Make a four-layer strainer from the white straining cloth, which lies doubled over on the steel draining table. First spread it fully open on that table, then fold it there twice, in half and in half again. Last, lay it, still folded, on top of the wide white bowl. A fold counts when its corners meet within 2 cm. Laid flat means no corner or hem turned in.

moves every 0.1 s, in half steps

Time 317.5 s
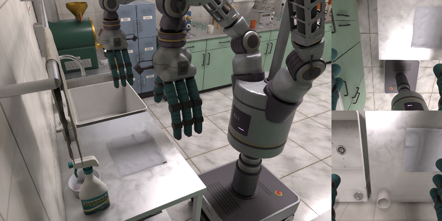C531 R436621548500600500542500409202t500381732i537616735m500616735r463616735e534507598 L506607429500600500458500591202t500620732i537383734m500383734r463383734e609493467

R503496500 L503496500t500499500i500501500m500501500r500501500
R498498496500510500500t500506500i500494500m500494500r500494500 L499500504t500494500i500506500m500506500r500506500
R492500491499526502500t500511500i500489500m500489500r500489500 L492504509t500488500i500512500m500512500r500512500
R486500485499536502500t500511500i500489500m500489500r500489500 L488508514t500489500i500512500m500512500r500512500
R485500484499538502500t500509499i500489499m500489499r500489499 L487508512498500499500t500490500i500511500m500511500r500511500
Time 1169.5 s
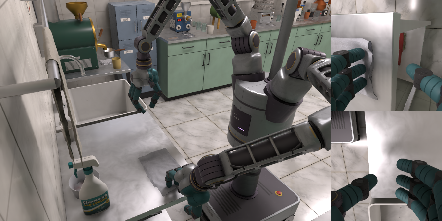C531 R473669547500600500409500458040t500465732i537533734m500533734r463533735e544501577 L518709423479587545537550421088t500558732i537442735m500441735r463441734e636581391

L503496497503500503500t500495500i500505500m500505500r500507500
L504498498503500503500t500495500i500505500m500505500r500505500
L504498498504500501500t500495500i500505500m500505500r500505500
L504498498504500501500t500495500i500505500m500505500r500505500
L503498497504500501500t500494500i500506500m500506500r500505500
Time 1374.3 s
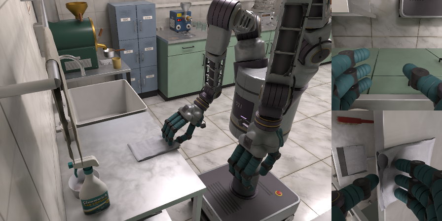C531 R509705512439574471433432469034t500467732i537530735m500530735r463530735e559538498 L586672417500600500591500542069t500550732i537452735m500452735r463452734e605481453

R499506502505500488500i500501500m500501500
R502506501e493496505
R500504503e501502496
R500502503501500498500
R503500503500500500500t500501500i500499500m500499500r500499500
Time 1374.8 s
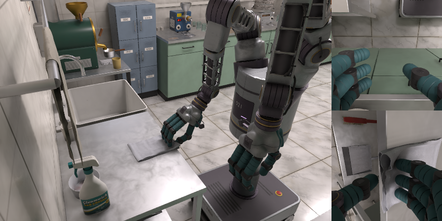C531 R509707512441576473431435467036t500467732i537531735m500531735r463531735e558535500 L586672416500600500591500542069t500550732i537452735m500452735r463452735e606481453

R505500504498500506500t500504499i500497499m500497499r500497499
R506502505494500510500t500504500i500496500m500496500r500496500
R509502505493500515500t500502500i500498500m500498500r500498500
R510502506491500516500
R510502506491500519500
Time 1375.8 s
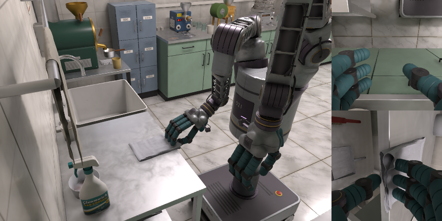C531 R512707513426557465448418476023t500474731i537525735m500525735r463525735e564561490 L586672417500600500591500542069t500550732i537452735m500452735r463452734e606481453

Rt500504499i500498499m500498499r500498499
Rt500499500i500499500m500499500r500499500
Rt500503499i500497499m500498499r500497499
Rt500506498i500496499m500496499r500496499
R502496504t500503501i500496500m500496500r500496500
R505494504501500496500t500502501
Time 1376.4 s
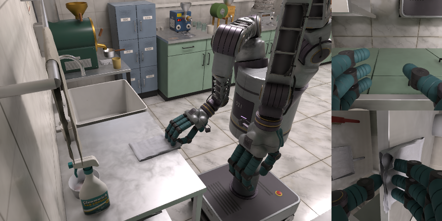C531 R512707513425556465449417476016t500478730i537522734m500522734r463522734e564562490 L586672417500600500591500542069t500550732i537452735m500452735r463452734e606481453

R506492505502500494500t500501502i500496501m500497501r500496501
R506490505502500494500t500504501i500495500m500495500r500495500
R505488504502500494500i500495500m500495500r500495500
R503488503502500494500t500505500i500494500m500494500r500494500
R502488504502500494500t500506500i500494500m500494500r500494500
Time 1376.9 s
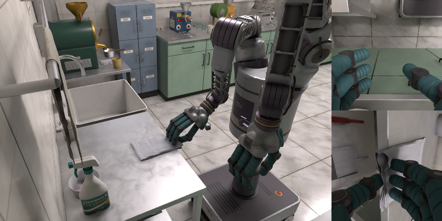C531 R513705514428561466445421474007t500481732i537517735m500517735r463517735e563555491 L586672417500600500591500542069t500550732i537452735m500452735r463452734e605481453

R500488503t500506500i500494500m500494500r500494500
R502490501503500497500t500506500i500494500m500494500r500494500
R502494501501500498500t500506499i500494499m500493499r500494499
Rt500502499i500494499m500497498r500494499
Rt500505498i500498499m500494498r500498499
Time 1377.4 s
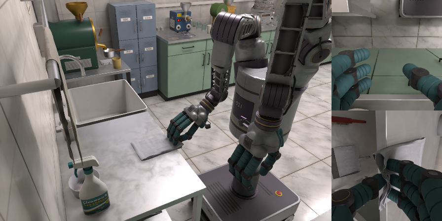C531 R513704514430563467443422473001t500485733i537508735m500514736r463508735e563551492 L586672416500600500591500542069t500550732i537452735m500452735r463452734e605481453

Rt500508497i500498499m500493497r500498499
Rt500511496i500497498m500491497r500497498
R500494503t500510496
R502486504m500491497
R503480503500500497500
R502474501501500496500r500499500e503460508
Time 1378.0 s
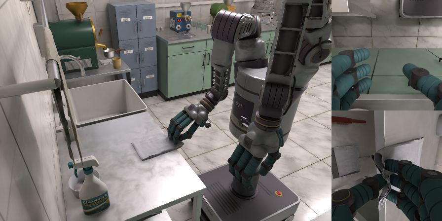C531 R513702514430563467443423473001t500486733i537506733m500515736r463505733e563548493 L586672416500600500591500542069t500550732i537452735m500452735r463452734e605481453

R497470500501500496500e505452510
R493468499502500494500
R489466498504500493500
R484462494504500493500
R484466494504500493500
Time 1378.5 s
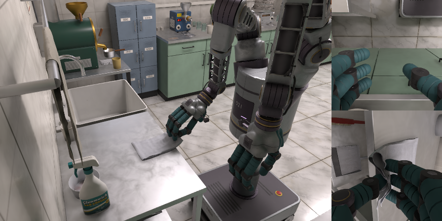C531 R511694513434568468438427471001t500486733i537505733m500515736r463505733e563533498 L586672417500600500591500542069t500550732i537452735m500452735r463452734e605481453

R491480498
hold
hold
hold
hold
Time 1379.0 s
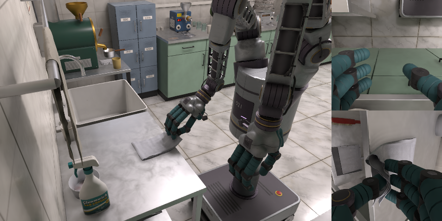C531 R510692512435570469437428470001t500486733i537505733m500515736r463505733e563528500 L586672416500600500591500542069t500550732i537452735m500452735r463452734e606481453

R489466498501500496500
R477438490505500491500
R468422488506500487500
R466422487505500488500
R461420484505500491500
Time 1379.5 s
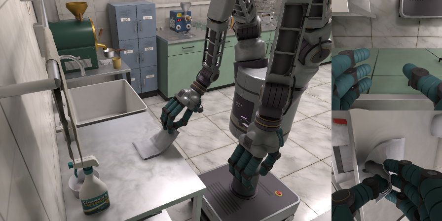C531 R504679510440575471432434468001t500486733i537505733m500515736r463505733e564505514 L586672417500600500591499543069t500550732i537452735m500452735r463452735e605481453

R459420480505502491500e531406572
R453418475504502493500e532416567
R450416470502500494500e530428563
R446418464502500494500e528442556
R443420461
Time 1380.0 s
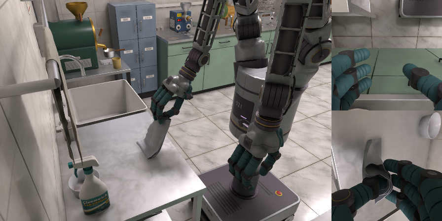C531 R492659502446580474427440466001t500486733i537505733m500515736r463505733e572482533 L586672417500600500591499542069t500550732i537452735m500452735r463452735e605481453

R442424457501502498500
R440430456
R438434446
R435436444
R433438437
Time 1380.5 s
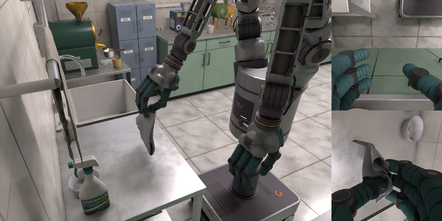C531 R475641489448582476426442466001t500486733i537505733m500515736r463505733e577477538 L586672417500600500591500542069t500550732i537452735m500452735r463452734e606481453

R433442434
R434452432
R436462434
R436472434
R434480435
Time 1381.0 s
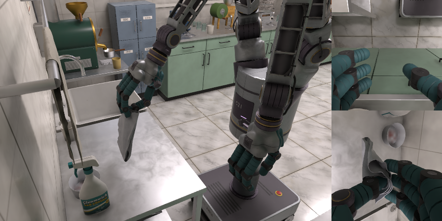C531 R458630471448582476426443465001t500486733i537505733m500515736r463505733e574482532 L586672417500600500591500542069t500550732i537452735m500452735r463452734e606481453

R434484432496498507500
R433486431495498509500
R436488431493500508500
R439490433492500509500
R442492442
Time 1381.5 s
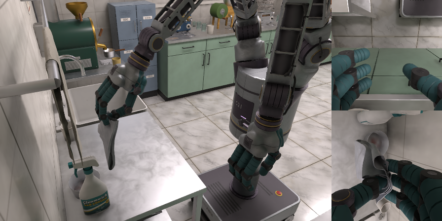C531 R440627452445580475427440466001t500486733i537505733m500515736r463505733e567494522 L586672416500600500591500542069t500550732i537452735m500452735r463452734e606481453

R445492447495498509500
R447494457495498509500
R452496464493498508500
R455498469493500508500
R459498475
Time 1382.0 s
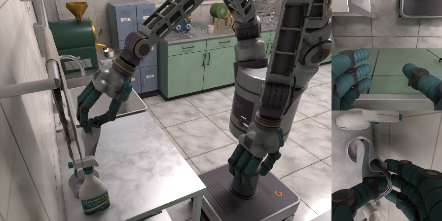C531 R426627439442577474430437467001t500486733i537505733m500515736r463505733e560506516 L586672417500600500591500543069t500550732i537452735m500452735r463452734e606481453

R463498476
R463498479496498505500
R465498480495498506500
R468500485
R472500486
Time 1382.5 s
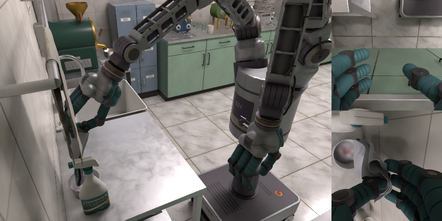C531 R416627433441576472431435468001t500486733i537505733m500515736r463505733e554515513 L586672417500600500591500542069t500550732i537452735m500452735r463452734e606481453

R478502492
R489502498497500503500
hold
hold
R502494504
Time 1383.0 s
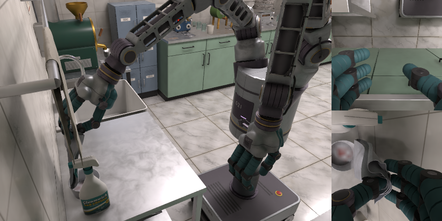C531 R413628431440575472432434469001t500486733i537505733m500515736r463505733e552518513 L586672416500600500591500542069t500550732i537452735m500452735r463452734e606481453

hold
hold
hold
hold
hold
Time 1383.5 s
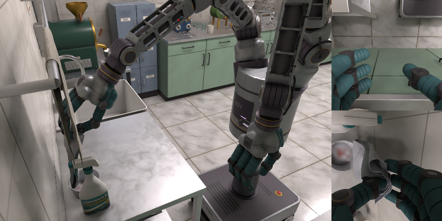C531 R413628431440575472432433469001t500486733i537505733m500515736r463505733e552518513 L586672416500600500591500542069t500550732i537452735m500452735r463452735e606481453

hold
hold
hold
hold
hold
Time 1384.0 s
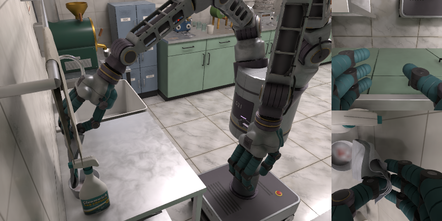C531 R413628431440575472432433469001t500486733i537505733m500515736r463505733e552518513 L586672417500600500591500542069t500550732i537452735m500452735r463452734e606481453

hold
hold
hold
hold
hold
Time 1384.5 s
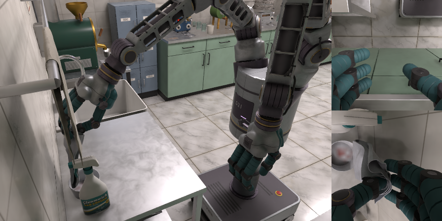C531 R413628431440575472432433469001t500486733i537505733m500515736r463505733e552518513 L586672417500600500591500542069t500550732i537452735m500452735r463452735e606481453

hold
hold
hold
hold
hold
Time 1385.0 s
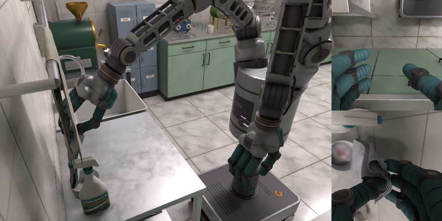C531 R413628431440575472432433469001t500486733i537505733m500515736r463505733e552518513 L586672417500600500591500542069t500550732i537452735m500452735r463452734e606481453

hold
hold
hold
hold
hold
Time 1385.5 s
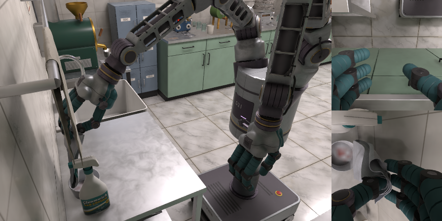C531 R413628431440575472432433469001t500486733i537505733m500515736r463505733e552518513 L586672417500600500591500542069t500550732i537452735m500452735r463452734e606481453

hold
hold
hold
hold
hold
hold
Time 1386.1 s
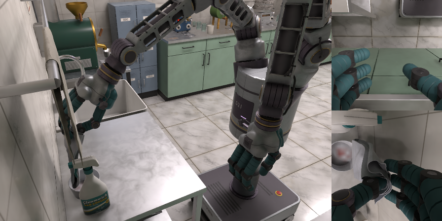C531 R413628431440575472432433469001t500486733i537505733m500515736r463505733e552518513 L586672417500600500591500542069t500550732i537452735m500452735r463452734e606481453

hold
hold
hold
hold
hold
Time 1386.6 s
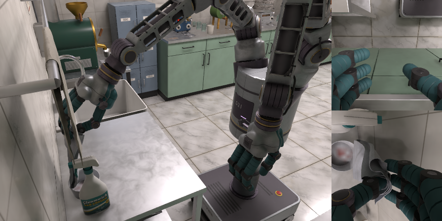C531 R413628431440575472432433469001t500486733i537505733m500515736r463505733e552518513 L586672417500600500591500542069t500550732i537452735m500452735r463452734e606481453

hold
hold
hold
hold
hold
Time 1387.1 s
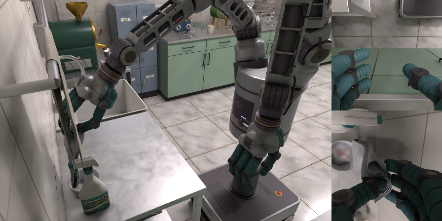C531 R413628431440575472432433469001t500486733i537505733m500515736r463505733e552518513 L586672417500600500591500542069t500550732i537452735m500452735r463452735e606481453

hold
R499500502496498507500
R497506497493494515500
R497510497491494516500
R496508499491494516500
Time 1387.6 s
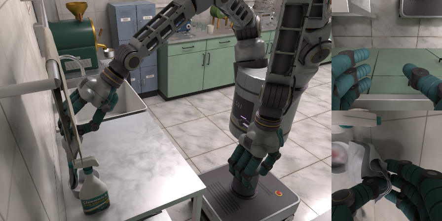C531 R412629430435568467439427470001t500486733i537505733m500515736r463505733e553518512 L586672417500600500591500542069t500550732i537452735m500452735r463452734e606481453

R496508499491494516500
R496510499490494515500
R497510497490494515500
R496510499491492516500
R497510497491492516500
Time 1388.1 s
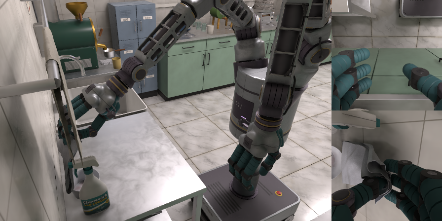C531 R410632428428555458452417473001t500486733i537505733m500515736r463505733e552519512 L586672417500600500591500542069t500550732i537452735m500452735r463452734e606481453

R496510499491494516500
R494508498490494515500
R496508499490494515500
R497504500
R502500501497498503500
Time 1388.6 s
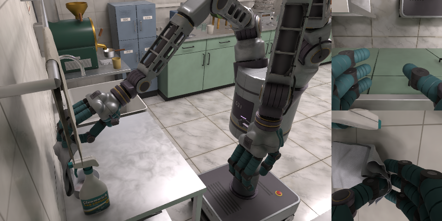C531 R409635427424543451464410477001t500487733i537505733m500515737r463505733e549524512 L586672417500600500591500542069t500550732i537452735m500452735r463452734e606481453

hold
hold
hold
hold
hold
